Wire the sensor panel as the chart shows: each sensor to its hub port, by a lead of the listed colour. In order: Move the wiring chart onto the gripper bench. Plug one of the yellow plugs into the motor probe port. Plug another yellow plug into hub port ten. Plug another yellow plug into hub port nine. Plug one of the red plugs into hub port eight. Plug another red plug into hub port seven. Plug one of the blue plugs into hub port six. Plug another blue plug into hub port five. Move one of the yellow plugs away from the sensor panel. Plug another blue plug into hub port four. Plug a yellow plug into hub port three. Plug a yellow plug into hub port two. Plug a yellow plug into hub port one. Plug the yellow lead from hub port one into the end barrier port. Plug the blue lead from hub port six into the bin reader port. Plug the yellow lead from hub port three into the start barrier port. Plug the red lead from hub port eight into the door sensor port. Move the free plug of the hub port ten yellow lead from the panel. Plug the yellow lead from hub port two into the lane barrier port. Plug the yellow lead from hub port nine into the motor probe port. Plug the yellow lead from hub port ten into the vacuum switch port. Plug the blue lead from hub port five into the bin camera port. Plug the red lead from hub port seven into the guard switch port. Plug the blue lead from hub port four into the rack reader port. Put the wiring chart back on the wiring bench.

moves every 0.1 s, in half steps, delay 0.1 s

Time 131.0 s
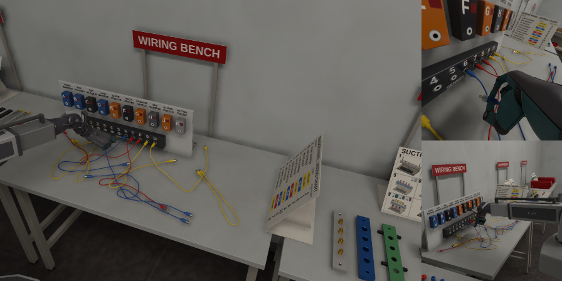C536 R382745570502591541599505484000t518535605i522557603m507533570r492529564l483531557e339696530

R516512553503514492500
R513508539502506496500t502509493i498492495m500500499
R510504527t502506495i498495498
R507502511t502504495i499496498
Rt501504496i501497499
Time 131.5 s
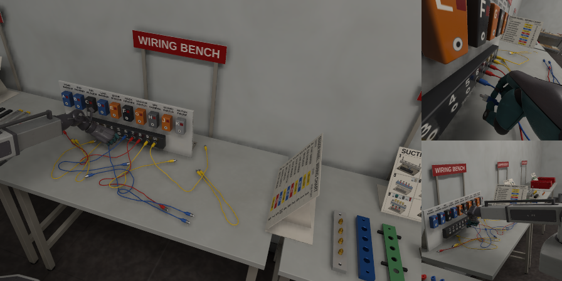C536 R386747582514589544595500470000t519536605i519557604m507533570r492529564l483531557e338701544

R502500500i500495497
hold
hold
hold
R502500498
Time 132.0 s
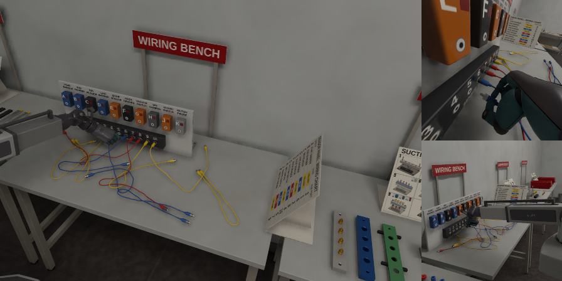C536 R386747583514589544595500470000t520536604i519559604m507533570r492529564l483531557e339701545

hold
hold
hold
R505504510
R507506517
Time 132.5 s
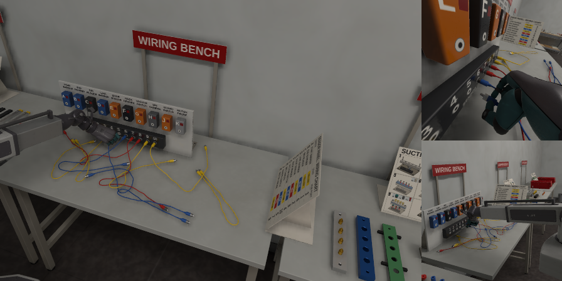C536 R386747583514589544595500470000t520536604i519559604m507533570r492529564l483531557e339701545

R508506521
R506504522
R505504518
R505502512
R505500510
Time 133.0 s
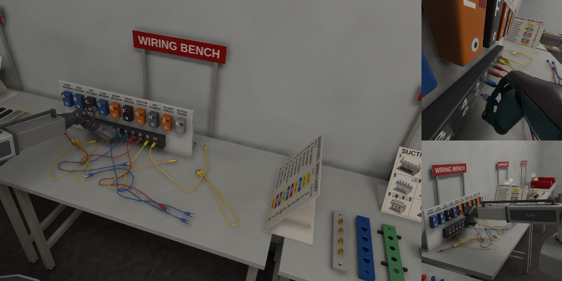C536 R387749588514589544595500470000t520536604i519559604m507533570r492529564l483531557e340702550

R505498508
R504498506t499504497
R504496504
R504496502
R502496500i501494497
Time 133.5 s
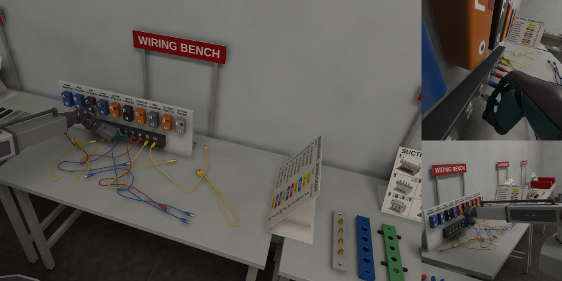C536 R388748590514589544595500470000t519536604i519559604m507533570r492529564l483531557e341702551

R502496500t500505496i501493496
Rt500504497i501495497
hold
hold
R502500502t501506496i502492496m500500501
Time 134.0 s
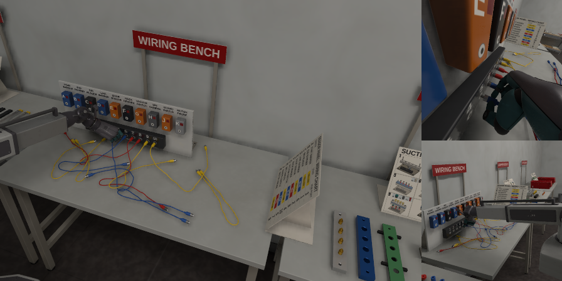C536 R388748589514589544595500470000t518536604i519559604m507533570r492529564l483531557e341701551

R504500504t501507495
R505500508t501508495i502491495
R503498512t501510494i501489494
R503498516t502511492i501488492m500500499
R503500518t503513491i502487492
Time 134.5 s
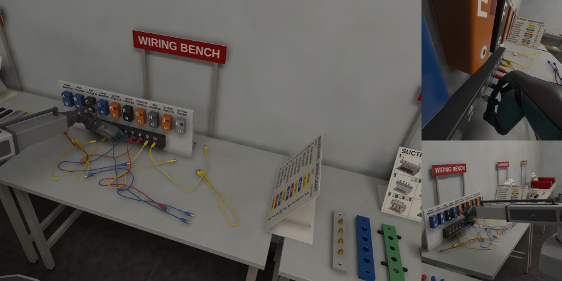C536 R389747590514589544595500470000t517536604i520558604m507533571r492529564l483531557e342701552

R503502518t504515489i503486491
R505502518t504516488i502484489
Ri503484490
Ri503485490
hold
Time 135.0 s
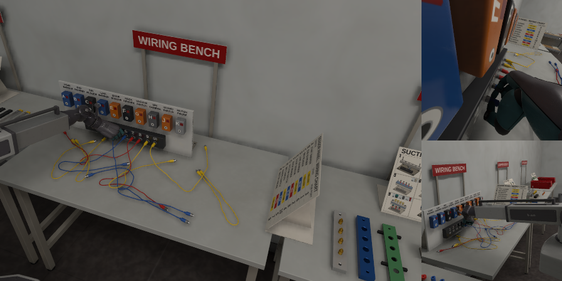C536 R389747592514589544595500470000t517536604i519558603m507533570r492529564l483531557e342701555

hold
hold
R502502504
R500502500
hold
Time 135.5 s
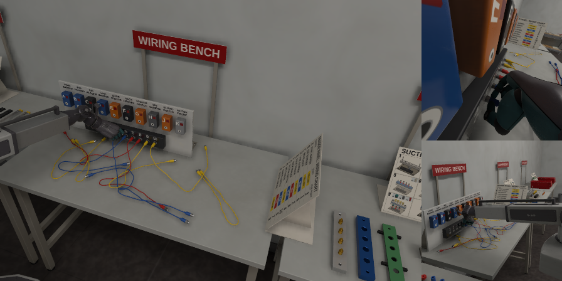C536 R389747592514589544595499470000t517536604i519558603m507533570r492529564l483531557e342701554

R500502498t503513491i502488493
Rt501505497i501496498r500500499
R500502500t499500500i500501500r500500501l500500501
Rt499499500r499500500l499500500
Rt499498500i499501500r500500499l500500499
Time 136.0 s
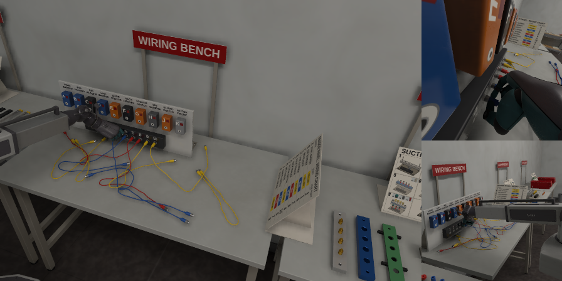C536 R389747592514589544595500470000t518536605i520558604m507533570r492529565l483531557e342701554

R502502498i500501500r500500499l501500500
R500500494t500496501i500503501l501500500
R497494488t500493500i499507501m500500505r500500503l500500504
R494486480t500492500i498510502m500501510l500500505
R490476469t500495499i498507501m500502511r499501509l500500509
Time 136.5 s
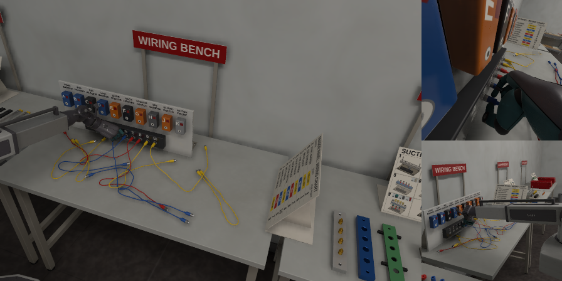C536 R388747591514589544595500470001t517532605i519562604m507532570r492529565l483531557e341701553

R483470461i499503500m499502510l500500505
R469468464500498500500i500499500m499503508l500501508
R454470476500494500500t500501500i500499500m500501504r500501503
R434484501498490500500m500501503r500501503l500502506
R422504524498488500500m500501502r500501502l500501502
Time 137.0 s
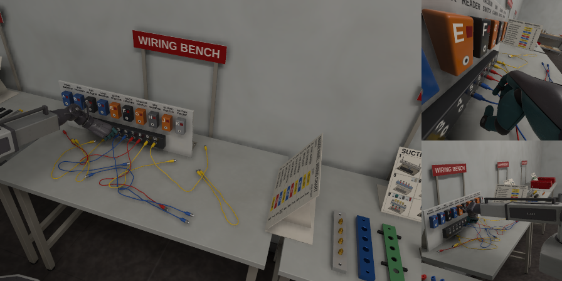C536 R381739583514589544596499472010t518527604i518568605m506535585r492530575l482531567e334694543

R432526533498488500500r500501502l500501502
R454540530498488502500
R476538522498490502500
R491526515498494502500l500500501
R499514508500496502500
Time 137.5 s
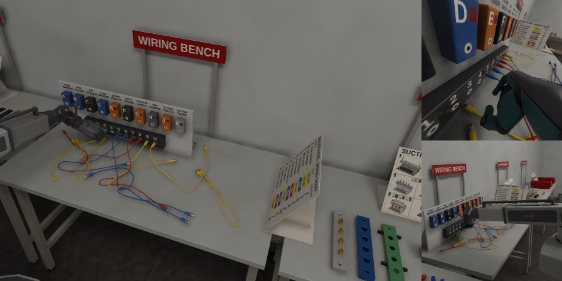C536 R366745589509589544598499482009t518528604i518568605m506536587r492531578l482532570e323699546

R500506502500498502500
hold
hold
R502510506
R501522514
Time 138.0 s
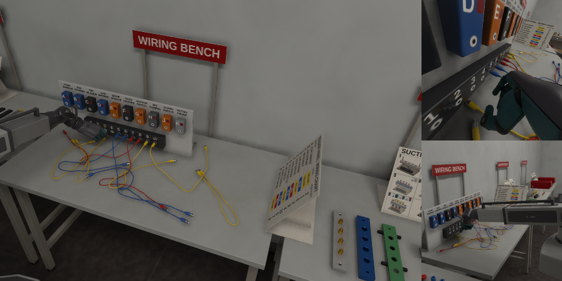C536 R365747590507590544599500484009t518528604i518568605m506536587r492531578l482532570e323700547

R502536524500498500500
R504544530
R504544530
R502540528
R504530522
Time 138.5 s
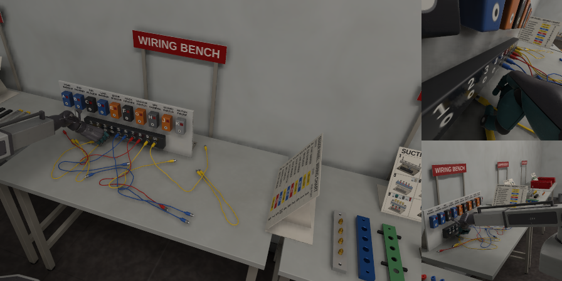C536 R365758597507590543599500484009t518528604i518568605m506536587r492531578l482532570e324708553

R507522515
R507516508
R504512504
R504506502
hold
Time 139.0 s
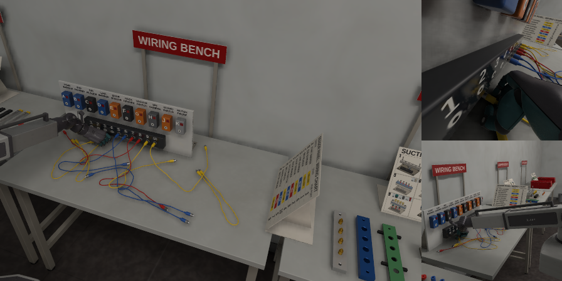C536 R366762600507590544599500484009t518528604i518568605m506536587r492531578l482532570e325713557

Rt500501500i500499501
Rt500505500i500496500
hold
Ri501496500
Ri501496500
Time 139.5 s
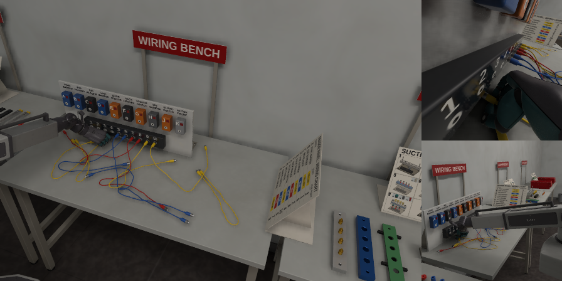C536 R366762600507590544599500484004t518532604i518564604m506536587r492531578l482532570e325713557

R502504500t499501500i500496500
Rt499502500i500496499
R500502496t499503500i500496499
R497500490t499499500i500499500
R497500482t500501499i501497499m500499498r500499498l501500499
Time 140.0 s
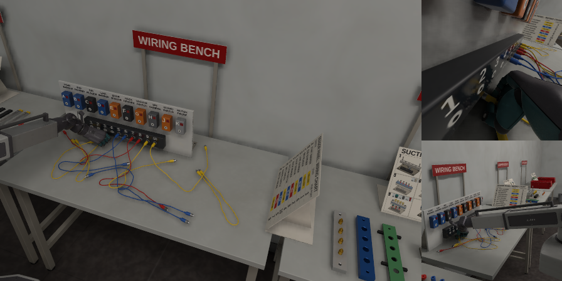C536 R366762600507590544599500484000t518534604i519560604m506536587r492531578l482532570e325714557

R494496476500498500500t500503498i501496497m500498496r500499496l502499496
R492486471t500502499i500498498m500498496
R489476467t500502500i500498499m500498496r500499496l501499496
R490464469m500499496r500499496l501500497
R490456475r500499496
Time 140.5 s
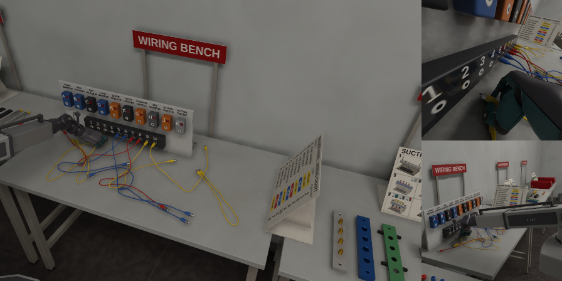C536 R363759593507590544599500485000t518535604i519560604m506534582r492530574l483531566e323711550

R492452479m500500497r500499496l500500498
R497454484
R499470492
hold
hold
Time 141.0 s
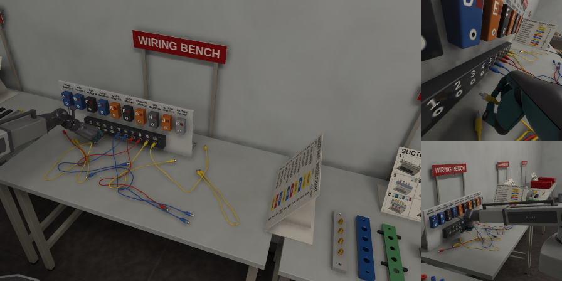C536 R362748588507590544599500485000t518535604i519560604m507534579r492529571l483531563e320701545

hold
R494500496498492502500
R483500493496484506500
R469498488493470509500
R457498483491458511500
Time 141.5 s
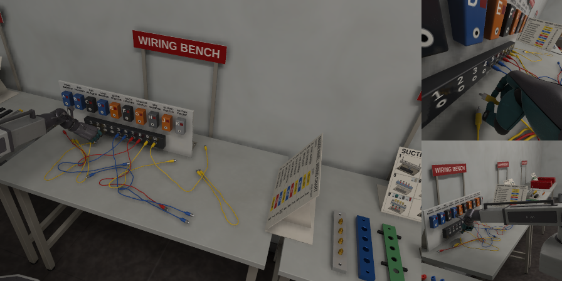C536 R359749588501591542600502494000t518535604i519560604m507534579r492529571l483531563e320701543

R446500476491446511500
R438500473491436511500
R432500473493430509500t500502498i501496498m500500498r500500498l501500500
R428500478496428506500m500499497r500500497l501500499
R430500477500428506500t500503498i501495498m500499496r500500496l501500498
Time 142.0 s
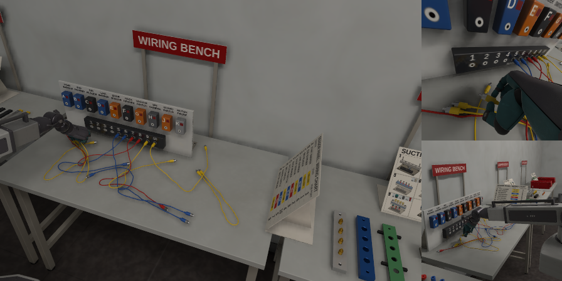C536 R341749581474593527588511546000t518535604i519560604m507534578r492529570l483531563e320697531

R430500475502428504500t500503498m500499496r500499496l501500497
R428502472508428503500m500499496r500499496l501500497
R428504472512428503500m500500496r500500496
R432508473514434505500l501500498
R438510477516442505500
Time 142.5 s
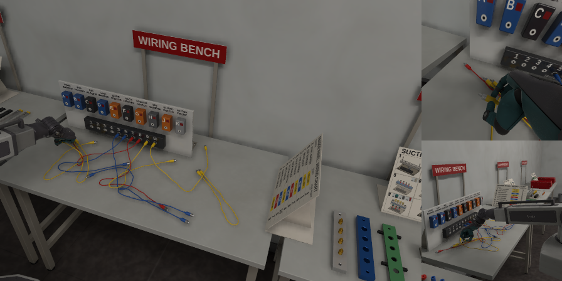C536 R321749573461592511542507591000t518536604i519559604m507533572r492528566l483531558e320698521

R453520484512458505500m500500499r499500497l500500499
R467530491508474503500
R480538496504486504500
R484540499t500501499i500496498m500500501r500501499l501500501
R488534501t500500499i500497498m500500503r500501501l501500504
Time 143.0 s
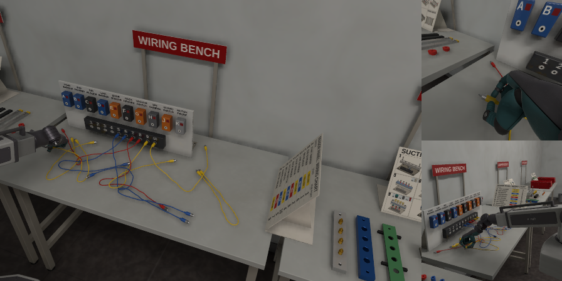C536 R310756570456590507515500599000t518536604i519559604m507533570r492528564l483531556e320706518

R490524499500500500500m500500505r500501503l501500505
R490518499m500501505r499501504l501500505
R492516501m500501504l501501504
R496510502
R500504502
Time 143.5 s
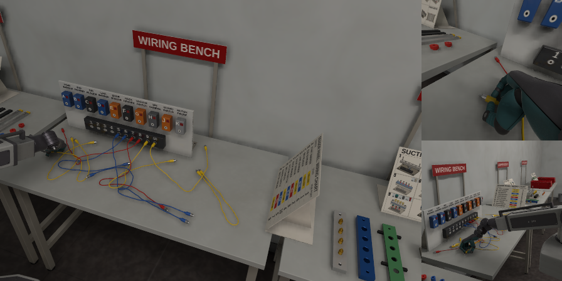C536 R307762570456590507515500599000t518535603i519559604m507533576r492530569l483531561e317712518

hold
hold
Ri500498500r500500499l500500501
Ri500499500r500500499l500500501
R500504500t500499500i500501500r500500499l501500500
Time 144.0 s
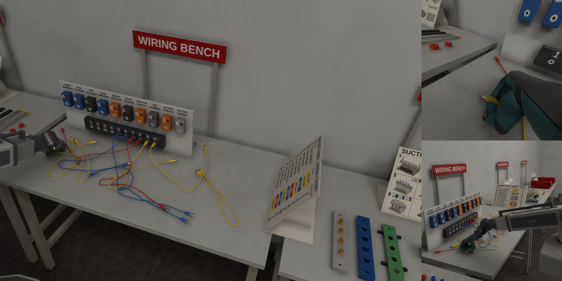C536 R307762570456590507515500599000t518535603i519560604m507533577r492530569l482531562e317712518

Rr499500500l501500500
Rt500498501i500501500r499500500
Rt500498501i500502501r500500499
R502502500t500494501i499505501r500500499
Rt499492501i498509502m500501503r500501503l500500504
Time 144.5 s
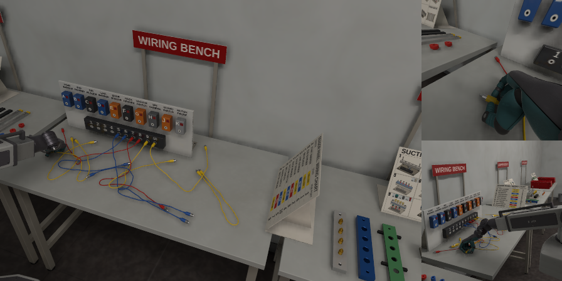C536 R307763570456590507515500599000t518533603i519561604m507534577r492530570l483531562e317712518

Rt499491502i498510502r500500505l500500505
Rt498492501i498510502m500501503r500500505l500500505
Rm500501503r500501504l500500504
Rt499498501i499504502m499502507r500501504l500502505
Rt500501500i500500501r500501502
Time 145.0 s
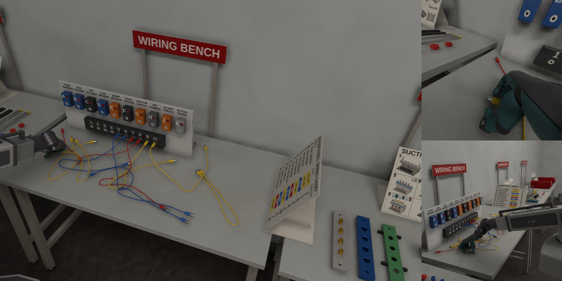C536 R307762570456590507515500599014t517524604i517569604m507535581r492531576l482531567e317712518

Rt500504499i500496499m500500503r500500498l501501500
R502502502t501506498i501495498m500498496r500499496l501499496
R502494502i501495499r500499496l502499496
R504480500t501504499i501496499m500499496r500499496l502499496
R506466498t500499502i499503502m500503507r500501503l500501502
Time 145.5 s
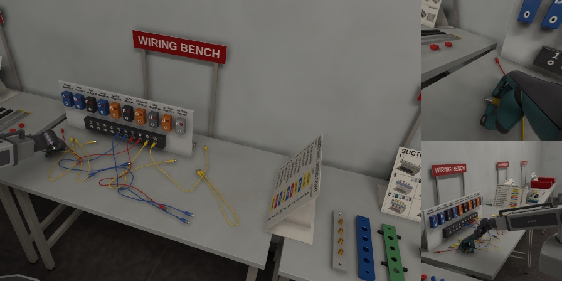C536 R307761570457590507515500599005t518529602i518565604m506533579r492531575l483531566e317711518

R506458498t500498502r499501503l499502504
R508452497
R510452497r500500501
R510460499
R506472502l500500501
